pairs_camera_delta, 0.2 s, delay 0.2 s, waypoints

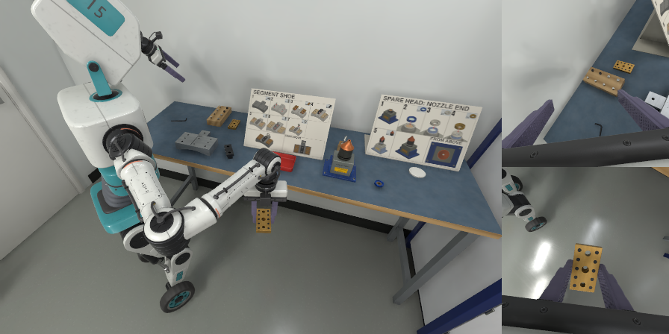R 44 178 819, 0 75 67, 100 2 -3, 50. L -382 -508 1267, 53 28 80, 38 77 -51, 128. Base. Camera 779, 0 -75 -67

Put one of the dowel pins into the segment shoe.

R: position x=+0 y=-2 z=+0 rotation rx=+0.2 ry=+0.3 rz=+0.6 grip=-10 | L: position x=+13 y=+14 z=+12 rotation rx=-3.0 ry=-2.5 rz=+3.6 grip=-40 | base forward=+0 left=+0 turn_left=+0.0
